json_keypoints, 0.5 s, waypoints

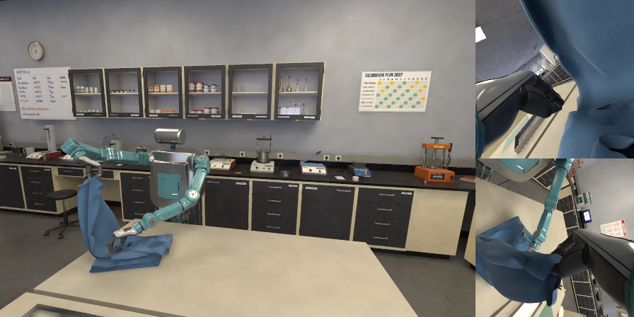R 612 -150 439, 36 24 -90, -49 87 4, 1, tips 15 36 125, 22 52 126, 5 53 127. L 682 1 105, 43 -29 -85, -70 48 -52, 0, tips 14 -45 123, 23 -50 126, 4 -49 124. Base. Camera 1535 862 778, -96 -23 -18, -24 97 1
{"right": {"points": [569.6, -179.7, 547.1, 617.5, -159.5, 438.4, 607.4, -141.4, 439.3], "thumb": [14.8, 36.4, 125.3], "index": [21.9, 51.5, 125.9], "middle": [5.0, 52.7, 126.7]}, "left": {"points": [630.7, 36.0, 207.6, 675.3, 5.4, 100.0, 689.4, -4.2, 110.4], "thumb": [14.2, -44.7, 122.7], "index": [22.8, -50.3, 125.5], "middle": [3.9, -49.1, 124.5]}, "base": [0.0, 0.0, 0.000]}

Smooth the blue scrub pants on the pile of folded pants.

{"right": {"points": [569.7, -179.2, 548.2, 616.9, -158.7, 439.3, 607.1, -141.3, 440.2], "thumb": [19.2, 69.4, 110.8], "index": [18.7, 30.7, 115.7], "middle": [5.0, 40.5, 119.9]}, "left": {"points": [622.8, 37.3, 227.2, 651.6, 18.1, 109.1, 691.7, -8.1, 135.9], "thumb": [13.8, -20.0, 123.7], "index": [22.1, -70.5, 126.1], "middle": [3.3, -70.1, 125.9]}, "base": [0.0, -0.2, 0.000]}
